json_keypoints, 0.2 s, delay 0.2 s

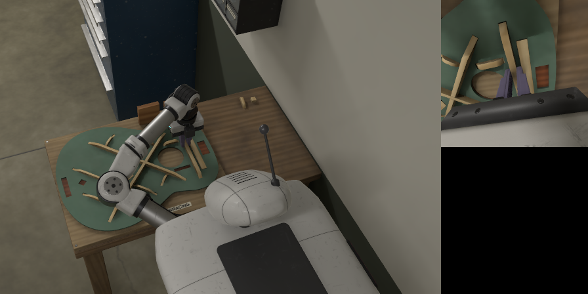R 678 -55 21, 0 0 -100, 0 -100 0, 11. Base. Camera -342 364 1404, 54 -30 -78, -40 -91 7
{"arm": {"points": [678.3, -55.3, 141.4, 678.1, -40.0, 21.4, 678.0, -70.7, 21.4]}, "base": [0.0, 0.0, 0.000]}

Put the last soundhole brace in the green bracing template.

{"arm": {"points": [678.2, -55.2, 143.4, 678.1, -32.5, 23.4, 677.9, -78.2, 23.5]}}
